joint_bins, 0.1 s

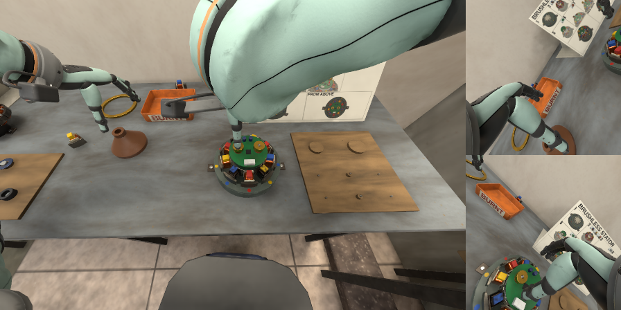R joints 154 44 -105 122 115 -79 132, 431 9 1000, -1 0 -100, 100 -3 -1, 67, tips 13 -2 105, 20 77 105, 5 80 105. L joints 55 68 4 129 126 -134 88, 463 267 1003, 0 0 -100, -97 26 0, 81, tips 13 10 103, 18 -89 104, 3 -90 105. Torso joints 139. Base. Head 3 41. Camera 213 6 1233, 54 4 -84, 6 -100 -2

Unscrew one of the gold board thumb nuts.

134 116 121 120 144 122 149 152 128 131 128 128 124 128 128 125 128 128 128 128 128 128 128 128 255 128 128 128 128 128 128 128 128 128 128 128 128 128 128 128
